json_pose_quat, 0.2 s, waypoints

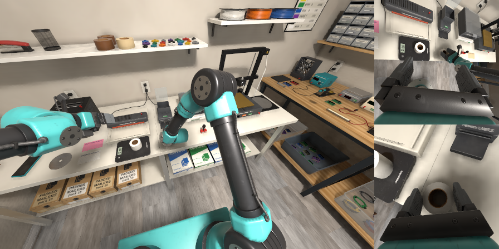R 623 -18 65, 63 40 -67, 53 -85 0, 67. L 483 226 382, 67 -34 -67, -13 -93 34, 94. Camera 50 -20 725, 70 -18 -70, -25 -97 0
{"right": {"position": [0.623, -0.018, 0.065], "rotation": [0.113, -0.878, -0.252, -0.390], "gripper": 0.067}, "left": {"position": [0.483, 0.226, 0.382], "rotation": [0.187, 0.913, 0.005, 0.363], "gripper": 0.094}}

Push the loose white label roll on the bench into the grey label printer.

{"right": {"position": [0.654, -0.022, 0.128], "rotation": [0.113, -0.879, -0.249, -0.391], "gripper": 0.057}}
